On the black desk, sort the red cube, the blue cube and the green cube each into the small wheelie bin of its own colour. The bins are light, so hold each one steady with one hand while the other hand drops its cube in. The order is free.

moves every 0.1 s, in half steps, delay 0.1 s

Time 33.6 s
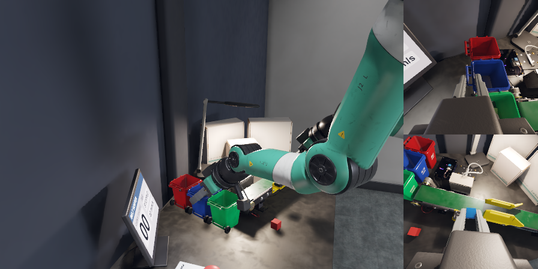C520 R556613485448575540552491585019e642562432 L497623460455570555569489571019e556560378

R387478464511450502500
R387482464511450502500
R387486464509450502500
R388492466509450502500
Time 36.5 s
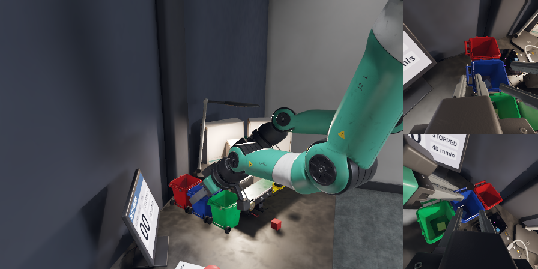C520 R512614470428569505487480597034e614562444 L496623461455570555570490571027e556560378

R577488475488532500500
R578498469488534500500 L500496500
R580506458488536500500 L493480505500498500500
R584518451486538501500 L486464511
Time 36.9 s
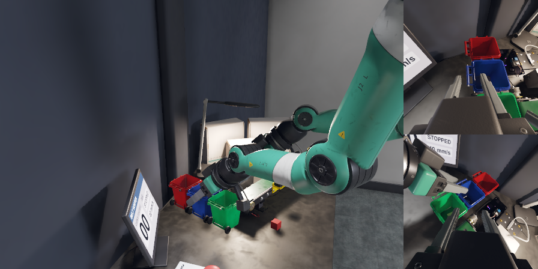C520 R524612467430570513504486599048e627563439 L496623460455570555570490571040e556560378

R591530444486540503500 L475452519500496500500
R596540439486544503500 L468450524
R599550434487546505500 L463462531
R599554432485546507500 L462476536500498500500
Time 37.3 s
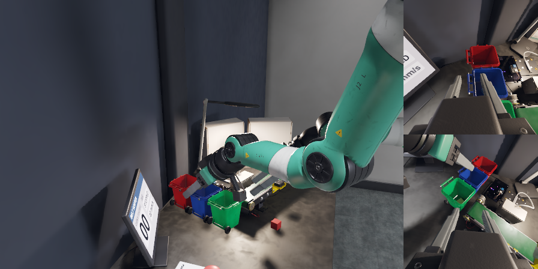C520 R538617458433571523526493596048e641562438 L493616463454570554569490572040e554558381

R592554436487542507500 L464492535
R579548444489536508500 L468500533500496500500
R552532464493526505500 L478504523
hold
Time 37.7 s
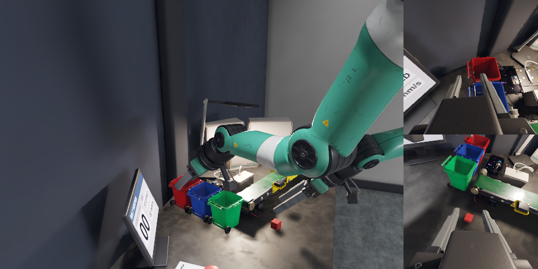C520 R552625448437570533546500589048e646561445 L487614468453570553568490573040e549555388

R511508494
R504504497498502500500
hold
hold
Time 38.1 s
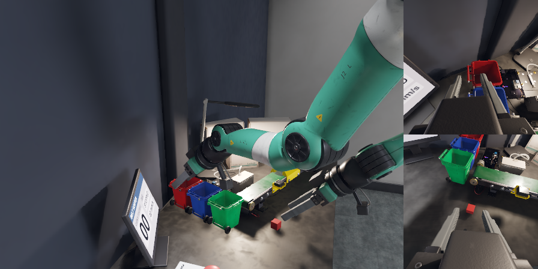C520 R555626446438570535550502586048e646561446 L486614470453570553567490573040e549554388

R500500500
R496502501 L498500500
R485516507 L489500508500502500500
R472534513502502498500 L480502514
R467546519502504498500 L475516521
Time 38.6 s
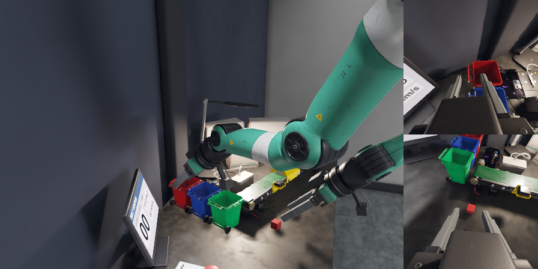C520 R553628447438570535551502586048e645562444 L485615470453570553568490573040e548553390

R467550519 L479532520
R476546515502502498500 L487544517
R484538511 L494546511
R491526506 L497532507502502500500
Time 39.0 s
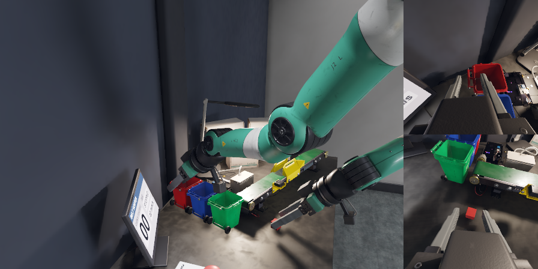C520 R549635450439571536552501586048e638563441 L482620473453570553568490573040e543548396

hold
hold
R500502500500500500468 L500502500500500500476
R500500500
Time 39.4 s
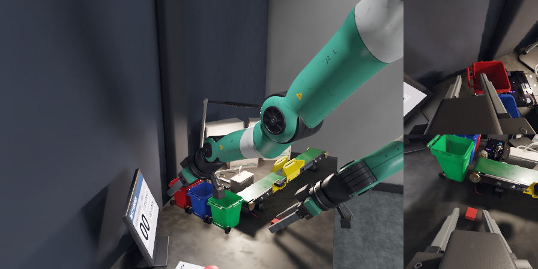C520 R548637450439571536552500586048e637563441 L482622474454570554568489572040e541546398

hold
hold
hold
R500500500500500500495
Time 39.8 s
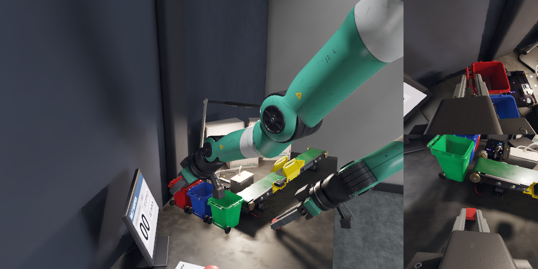C520 R548637450439571536552500586019e637563441 L482622474453570554568490572018e541546398

hold
L500500500500500500495
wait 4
R492474510496500501500
R481448518490500502500
R466416533482498503500
R449400544479498506500
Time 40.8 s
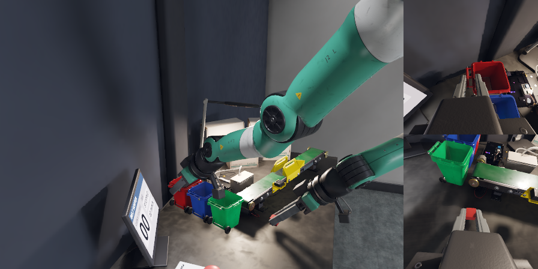C520 R546632452439572533552504585019e639563440 L482622474453570554568490572018e541546398

R432398558477498508500
R415406567477498508500
R400424574475496509500
R389442578475496509500
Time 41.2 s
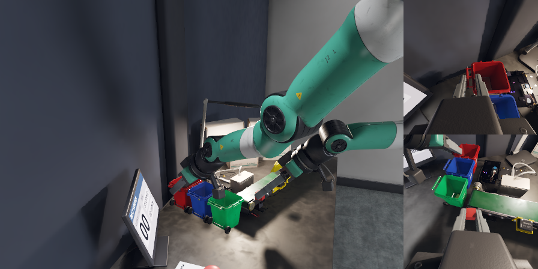C520 R535617461436573523551517584019e633563438 L482622474453570554568490572018e541546398

R380458578475496507500
R376470577476496505500
R371482571476496503500
R370490566476496501500
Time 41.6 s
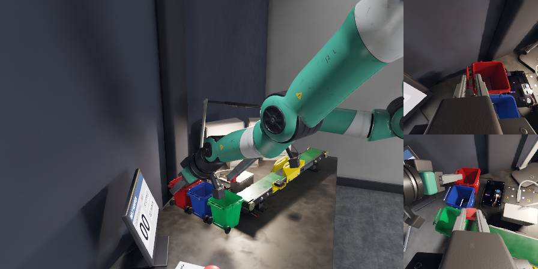C520 R516612473433574512548530582019e613562444 L482622474453570554568490572018e541546398

R374504555477496498500
R382514543479496498500
R398522532481498497500
R420524519485498497500
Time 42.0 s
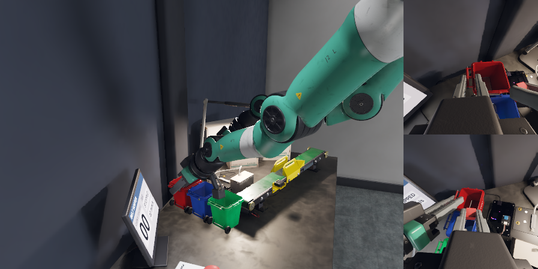C520 R496613481434575501546540579019e591551456 L482622474453570554568490572018e541546398

R451518511
R476512505
hold
hold
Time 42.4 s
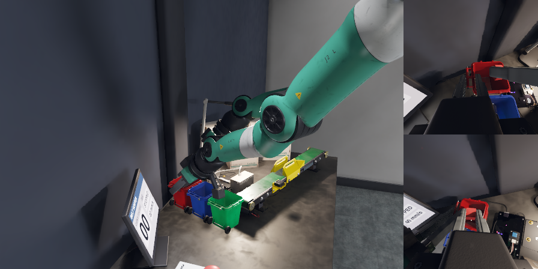C520 R490615483435576498546542578019e581541461 L482622474453570554568490572018e541546398

hold
hold
R500500500500500500515
hold
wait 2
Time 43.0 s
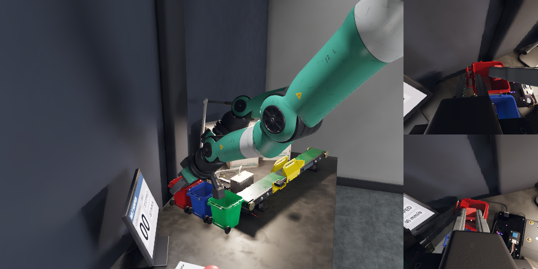C520 R490615482435576498546542578029e580541461 L482622474453570554568490572018e541546398

hold
R503496506500500502500
R509492513
R516490519501502504500
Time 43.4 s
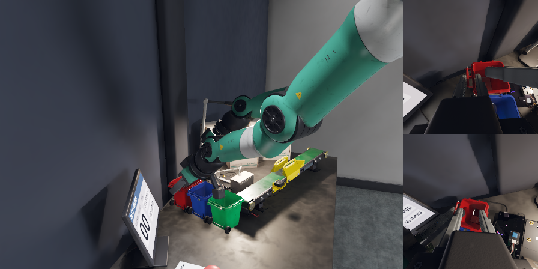C520 R490615483434575498546542578034e581542461 L482622474453570554568490572018e541546398

R521488523501502506500 L500500500500500500522
R523488522502502508500
R526486521502500508500
R529486523503500507500
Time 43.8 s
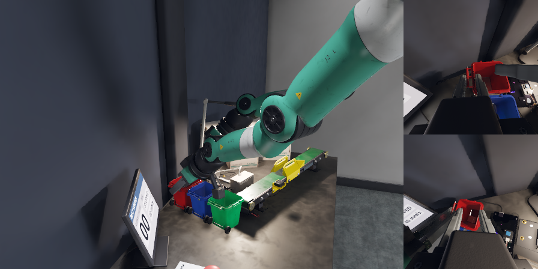C520 R493613486432573499546543578034e587547461 L482622474453570554568490572033e541546398

R531486523503500507500 L502496500
R530488521503500507500 L503480495502500502500
R528488521502500510500 L508458488505500503500
R532488520502500510500 L514428479509500506500
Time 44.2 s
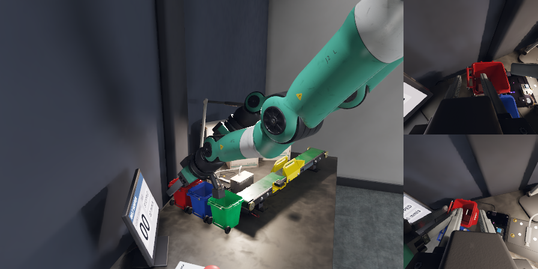C520 R498611490429571500544543579034e593551460 L482621474453570555568489572040e543549395

R535488522504500509536 L522402467512500510530
R541486523504500511500 L529382460515500513500
R544486526504500511500 L534374455517500513500
R544486526504498511500 L535378457517500513500
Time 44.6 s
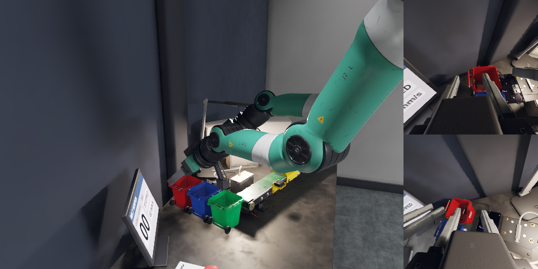C520 R503609493425567501541545579057e600554459 L486607469450564559569488572063e553558382

R539486525504500511500 L531388461517500513500
R528490519 L523418471514500510500
R516494511 L513450483
hold
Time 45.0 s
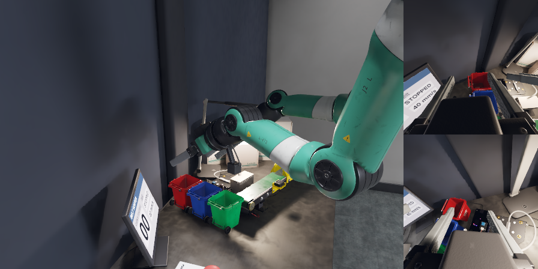C520 R509607497422563503539545580070e605557458 L491590463447556563570487570070e559561374

hold
hold
hold
hold
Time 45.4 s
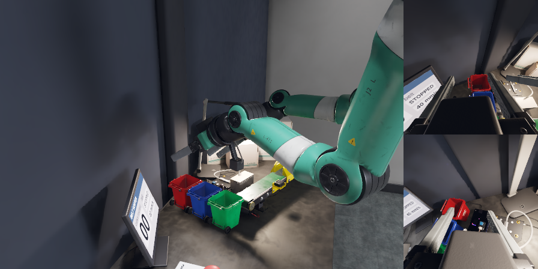C520 R510607497422562503539545580070e605557458 L491589462446555564570486570070e559561373

hold
hold
hold
hold
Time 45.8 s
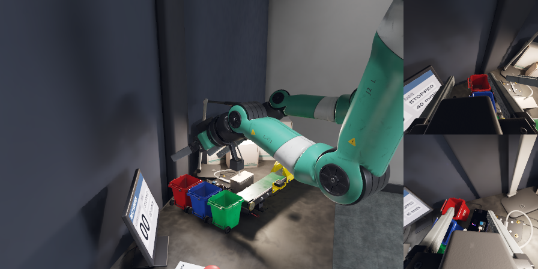C520 R510607497422562503539545580070e605557458 L491589462446555564570486570070e559561373

hold
hold
hold
hold
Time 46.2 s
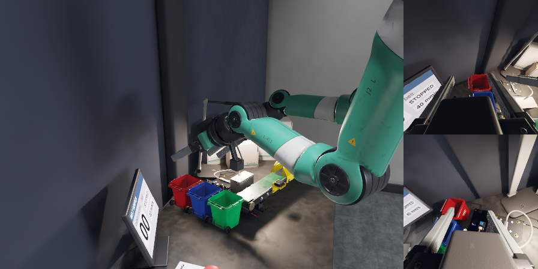C520 R510607497422562503539545580070e605557458 L491589462446555564570486570070e559561373

done
